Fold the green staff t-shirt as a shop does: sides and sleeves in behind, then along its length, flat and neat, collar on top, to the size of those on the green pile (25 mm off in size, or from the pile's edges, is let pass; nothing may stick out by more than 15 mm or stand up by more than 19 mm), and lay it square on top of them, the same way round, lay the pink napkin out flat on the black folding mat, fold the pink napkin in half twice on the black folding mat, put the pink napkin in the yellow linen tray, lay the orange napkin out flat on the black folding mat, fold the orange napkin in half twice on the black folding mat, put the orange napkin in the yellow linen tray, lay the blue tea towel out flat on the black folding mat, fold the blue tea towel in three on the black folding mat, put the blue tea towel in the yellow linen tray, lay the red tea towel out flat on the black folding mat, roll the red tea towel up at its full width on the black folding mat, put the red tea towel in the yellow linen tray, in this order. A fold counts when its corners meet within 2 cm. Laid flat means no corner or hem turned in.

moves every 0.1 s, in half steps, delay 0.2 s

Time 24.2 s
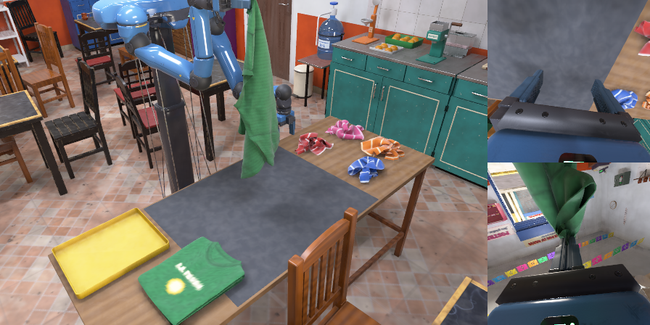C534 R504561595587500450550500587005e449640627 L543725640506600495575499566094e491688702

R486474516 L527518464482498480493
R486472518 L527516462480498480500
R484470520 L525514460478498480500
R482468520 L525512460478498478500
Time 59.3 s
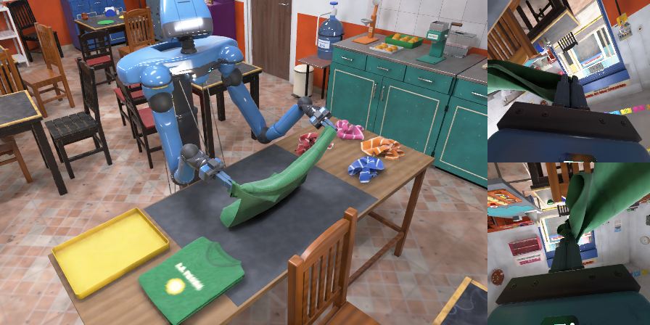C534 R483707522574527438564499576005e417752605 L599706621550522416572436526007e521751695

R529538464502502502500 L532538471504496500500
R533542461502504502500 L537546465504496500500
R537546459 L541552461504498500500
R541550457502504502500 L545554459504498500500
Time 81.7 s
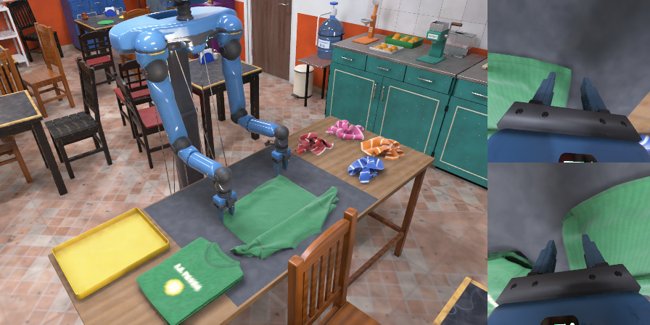C534 R472781560500600500576500565050e419720621 L540783650500600501576500565050e486726709

R500528500 L498524502
R500522500 L500518500
R500514500 L500512500
R500508500
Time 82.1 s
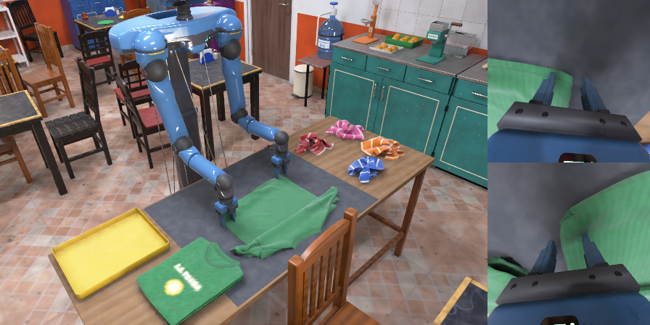C534 R472789560500600500576500565050e420719619 L539789650500600501576500565050e486726709

hold
hold
hold
hold
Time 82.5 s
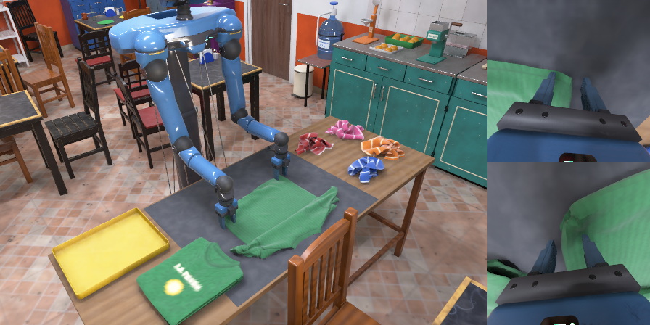C534 R472790560500600500576500565050e420719619 L539790650500600500576500565050e486726709

R500504500498500500491 L500502500500500500492
hold
hold
R500504500500500502500
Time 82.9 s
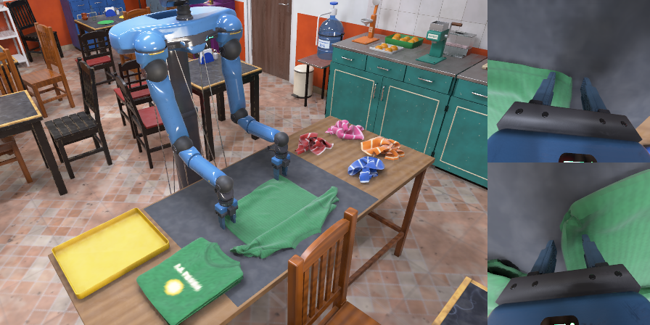C534 R472790560500600500576500565050e420719619 L539790650500600500576500565050e486726709

hold
hold
R498504500500500500490 L500502500502500500491
R498504500500500500490
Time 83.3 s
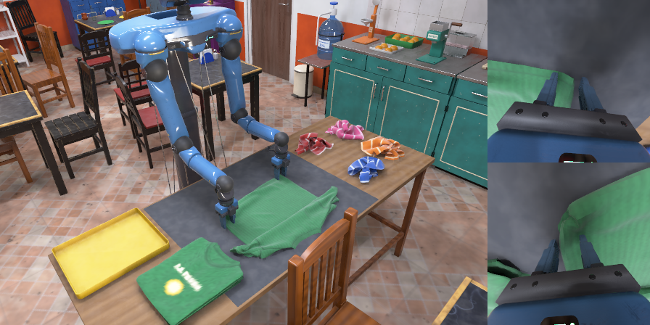C534 R472790560500600500576500565041e421719619 L539790650500600500576500565042e486726709

hold
hold
R498504498498500502490 L500502502500500500490
R498504498498500502490 L500502502500500500490
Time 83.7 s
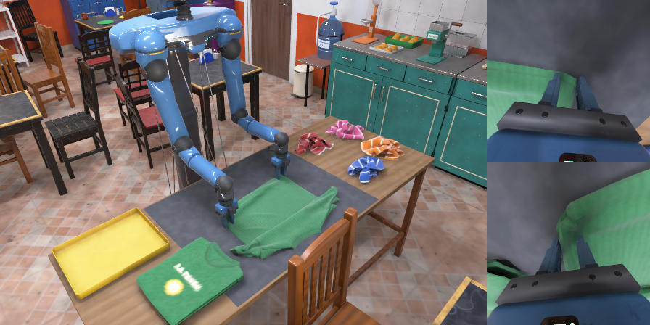C534 R472790560501600501576499565032e420719619 L539790650500600500576500565033e486726708

R498504500500500500490
hold
R498504500500500502503 L500502500
R498504500498500502493 L500502500502500500490
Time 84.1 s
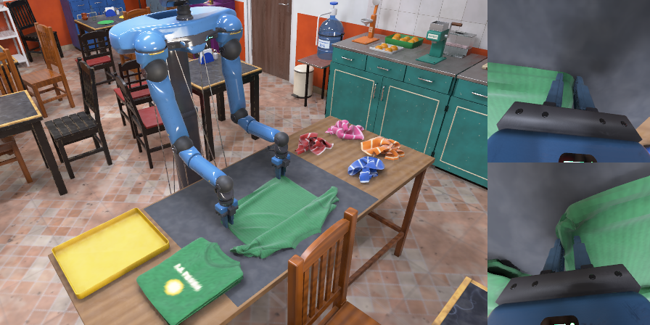C534 R472790560501600500576499565022e420719619 L539790650500600500576500565024e486726709

R498504500498500500490 L500502500502500500490
R498504500500500500490 L500504502500500500503
R500504500500500502490
R498504500
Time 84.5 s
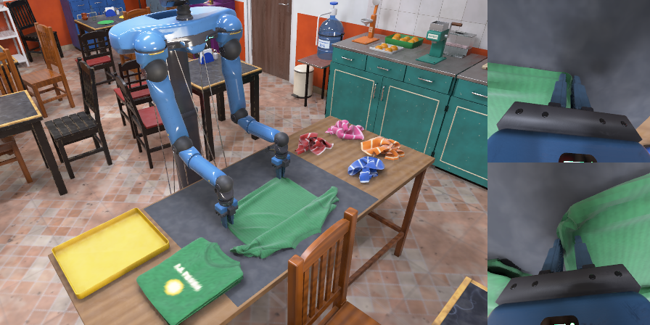C534 R472790559501600500576500565024e420719619 L539790649500600500576500565014e486726708

hold
R498504500500500500500
R498504500500500500492 L500502500502500500491
R498504500500500500492
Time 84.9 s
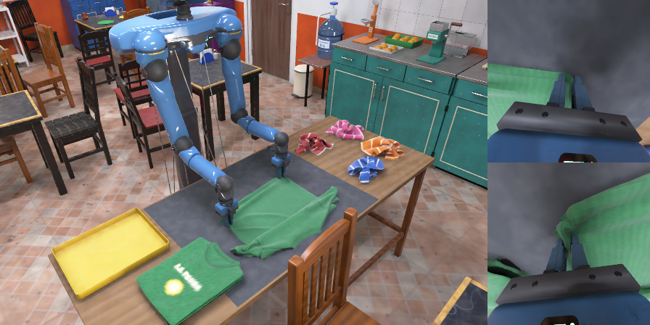C534 R472790560500600500576500565016e421719619 L539790650500600500576500565017e486726709

R498504500500500500492
hold
R498506500500500502503
hold
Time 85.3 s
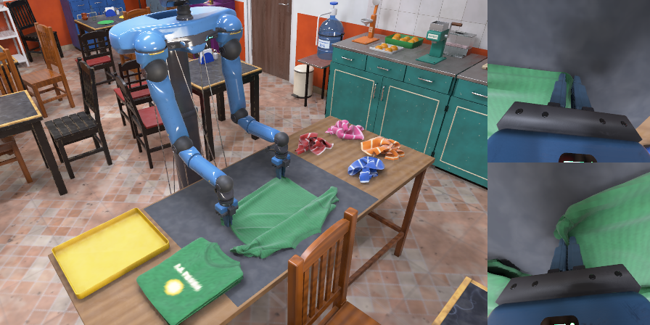C534 R472790560501600500576499565006e420719619 L539790650500600500576500565009e486726708

hold
R498504500500500500495 L500504502500500500495
hold
hold
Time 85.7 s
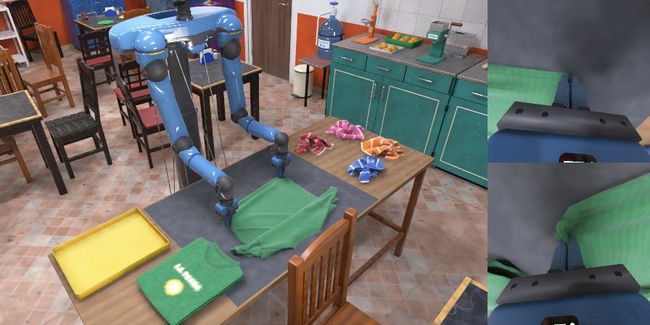C534 R472790560500600500576500565007e421719619 L540790650500600500576500565003e486726708

hold
hold
hold
hold
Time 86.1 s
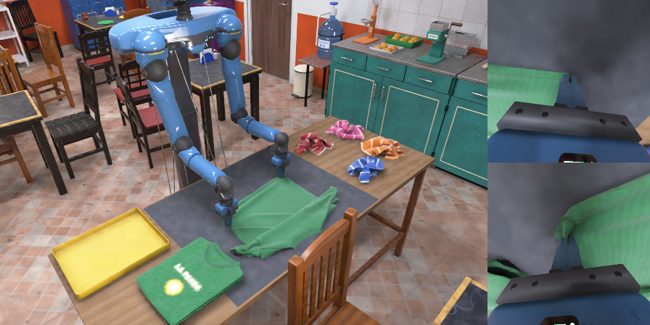C534 R472790560501600500576499565003e420719619 L540790650500600500576500565003e486726709

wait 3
R496490500 L498490502
R494470502 L498476504
R494448506 L498460506
R494434508 L498448510
R492438508 L496450512
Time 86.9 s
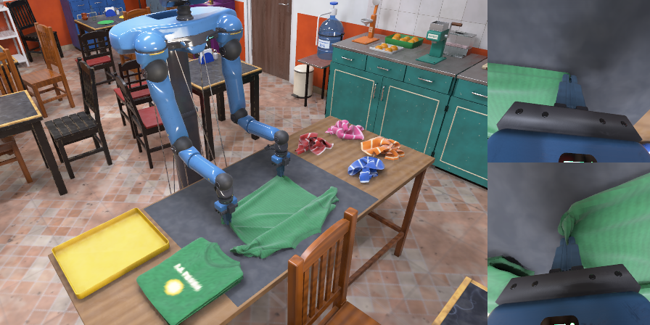C534 R472786560500600500576500565003e420720620 L539787650500600500576500565003e485726709

R490450508 L492460512
R488466514 L488474516
R484480520 L484486524
R478488530 L477490532
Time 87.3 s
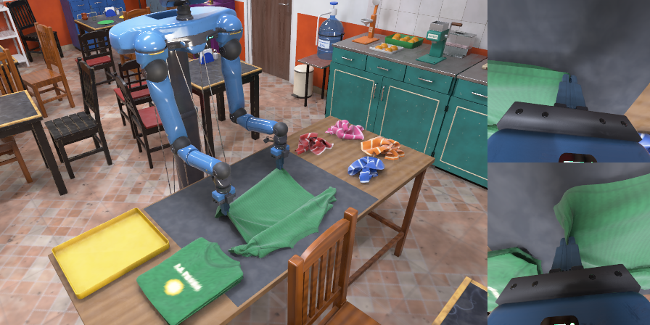C534 R470773562501600500576500565003e418721622 L538777653500600500576500565003e484727711

R469490542 L469490542
R461488551 L461492549
R453488555 L455492557
R449490559 L451492563
